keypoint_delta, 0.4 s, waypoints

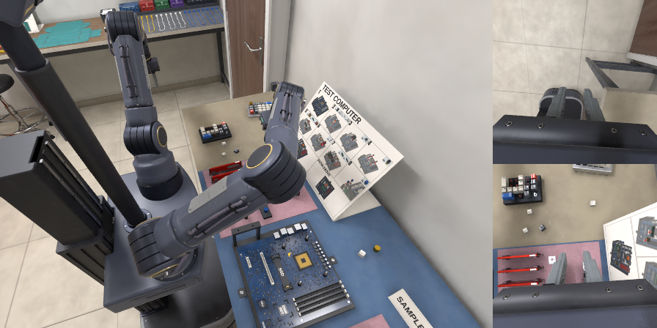R 77 594 699, -13 90 42, 95 0 31, 27. L -468 637 1099, 0 100 0, 95 0 31, 29. Base. Camera 770, -2 74 67, 100 2 0

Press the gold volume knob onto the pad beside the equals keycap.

R598500382500501499500501499 L500500500 B500500500
